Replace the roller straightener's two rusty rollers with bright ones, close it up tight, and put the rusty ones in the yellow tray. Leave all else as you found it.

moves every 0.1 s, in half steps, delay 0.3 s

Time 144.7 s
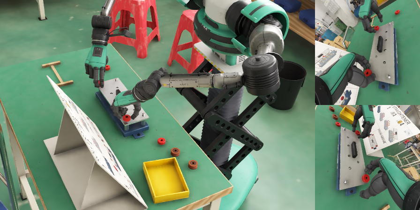C539 R461746594500600500488500401066t510492623i524572625m506572625r490540566l479539560e481683698 L489746543500600500589500454029t523472623i524428626m506427625r490460566l478461560e584670501

L503496501
R502496499 L502496499
L501498497
R500498496t500501500
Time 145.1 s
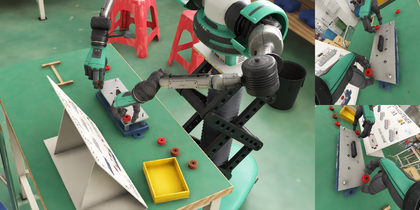C539 R461746592500600500488500401038t515519625i524572625m506572625r490540566l479539560e481683697 L489746541500600500589500455036t516478625i524428626m506427625r490460566l478461560e584670501

hold
hold
R502490499 L500500500
R502480499
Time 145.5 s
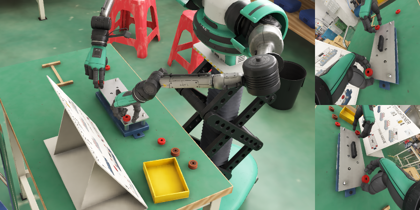C539 R461746592500600500488500401037t515521625i524572625m506572625r490540566l479539560e481683697 L489746541500600500589500455036t516478625i524428626m506427625r490460566l478461560e585670501

R500486500
R499498503
R499510503
R500516500
